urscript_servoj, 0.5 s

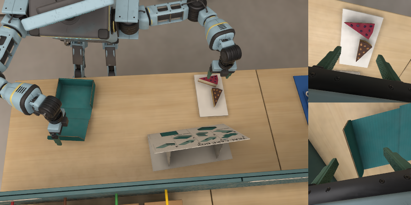R joints 121 18 -88 89 76 -88 -18, 580 -44 872, 24 0 -97, -97 1 -24, 110. L joints 114 110 -76 88 93 -96 -18, 269 712 912, 0 0 -100, -6 100 0, 86. Torso joints 334. Base. Camera 904 338 2090, -37 4 -93, -2 100 5
servoj([2.1182, 0.3080, -1.5312, 1.5503, 1.3284, -1.5290, -0.3157]) # right
rq_move(0) # right
servoj([1.9847, 1.9126, -1.3283, 1.5403, 1.6147, -1.6753, -0.3088]) # left
rq_move(56) # left
set_torso([0.334])
set_base([0.000, 0.000, 0.0000])

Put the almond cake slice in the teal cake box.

servoj([1.9236, 1.7648, -1.4230, 1.3506, 1.6231, -1.5279, -0.5328]) # left
rq_move(89) # left
set_base([0.000, 0.000, -0.0001])
